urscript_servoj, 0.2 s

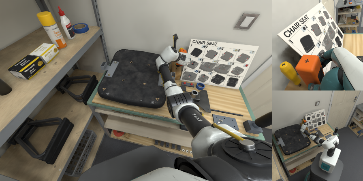R joints 44 19 50 -41 -72 134, 611 -569 187, 63 -40 -67, -53 -85 1, 36, tips 15 19 124, 23 70 125, 7 70 125, -10 43 56, -22 42 51. Torso joints 381. Base. Head -20 50. Camera 74 -31 677, 59 -22 -78, -34 -94 0
servoj([0.7656, 0.3313, 0.8778, -0.7090, -1.2585, 2.3372])
rq_move(160)
set_thumb([0.015, 0.019, 0.124])
set_index([0.023, 0.070, 0.125])
set_middle([0.007, 0.070, 0.125])
set_ring([-0.010, 0.043, 0.056])
set_little([-0.022, 0.042, 0.051])
set_torso([0.381])
set_base([0.000, 0.000, 0.0000])
set_head([-0.3480, 0.8734])

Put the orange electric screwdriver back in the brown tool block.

servoj([0.7652, 0.3315, 0.8787, -0.7120, -1.2587, 2.3369])
rq_move(199)
set_thumb([0.018, 0.053, 0.113])
set_index([0.021, 0.051, 0.120])
set_middle([0.006, 0.053, 0.119])
set_ring([-0.011, 0.042, 0.057])
set_little([-0.021, 0.042, 0.051])
set_base([0.000, 0.000, -0.0003])
